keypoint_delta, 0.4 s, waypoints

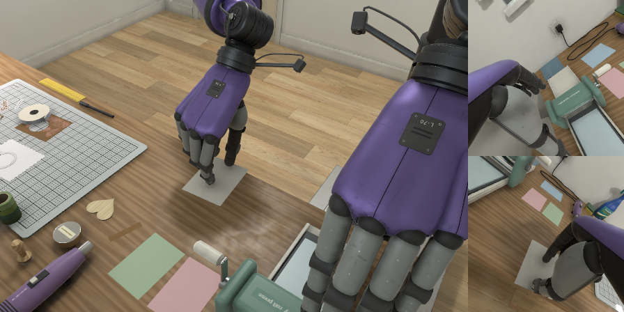R -30 660 695, 0 100 0, -58 0 -81, 29, tips 27 43 218, 26 120 220, 11 76 130, -17 70 115, -37 68 105. L 164 453 309, 0 100 0, 58 0 82, 168, tips 26 18 216, 37 -182 218, 7 -183 219, -22 -184 213, -49 -181 180. Camera 1438, 0 67 74, 100 -1 0

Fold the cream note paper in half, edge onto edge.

R510502517500500498505501505t500500499i500498500m500500500r500500500l500501499 L500500500500500500500499500
